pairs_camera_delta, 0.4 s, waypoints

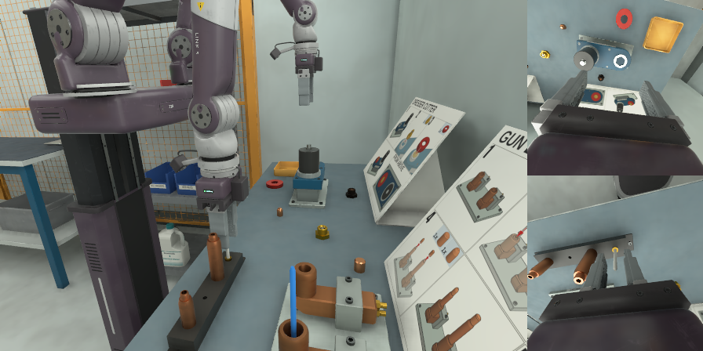R -70 111 540, 4 95 32, 25 -32 91, 32. L 127 -224 862, 6 95 31, 25 -32 91, 94. Base. Camera 350, -5 -95 -32

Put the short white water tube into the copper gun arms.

R: position x=+0 y=+0 z=+0 rotation rx=-0.1 ry=+0.1 rz=-0.2 grip=-32 | L: position x=+0 y=+0 z=+0 | base forward=+0 left=+0 turn_left=+0.0
